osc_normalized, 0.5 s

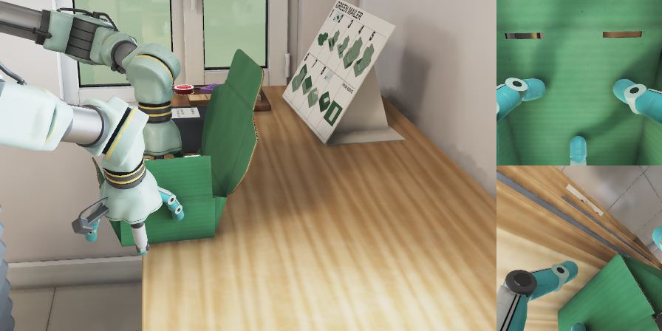R 471 -190 812, 9 41 -91, -18 90 39, 99, tips 0 -10 147, 71 41 147, -70 39 147. L 504 32 797, -1 0 -100, 82 58 -1, 74, tips 0 45 146, 39 -22 147, -38 -24 146. Base. Camera 495 -1341 1355, 12 93 -34, 99 -13 0

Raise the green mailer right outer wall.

[0.224, 0.024, 0.016, 0.028, 0.146, 0.029, -0.43, 0.000, 0.000, 0.000, 0.000, 0.000, 0.000, 0.000, 0.000, 0.000, 0.000, 0.000, 0.000, 0.000, 0.000, 0.000, -0.03, 0.000, 0.000, 0.007, 0.000, 0.000, 0.000, 0.000, 0.007, 0.000, 0.000, 0.000, 0.000]
